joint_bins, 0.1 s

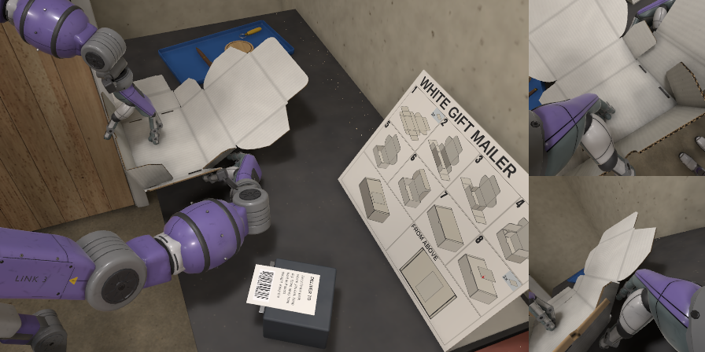R joints 58 4 -13 43 81 -59 -18, 578 19 838, -26 83 -49, 95 31 1, 46, tips 15 4 127, 15 87 128, 6 44 72, -10 40 65. L joints 100 52 -104 101 74 -62 45, 441 204 863, -48 4 -88, -87 16 48, 96, tips 15 4 124, 21 -111 122, 5 -105 124, -11 -111 120. Torso joints 469. Base. Camera 242 -648 1615, 38 56 -74, 82 -57 0

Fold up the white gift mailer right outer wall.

125 129 126 135 126 125 133 163 128 128 128 128 128 128 128 128 128 128 128 128 128 128 128 128 128 128 128 255 128 128 128 128 128 128 128 128 128 128 128 128 128 128 128 128
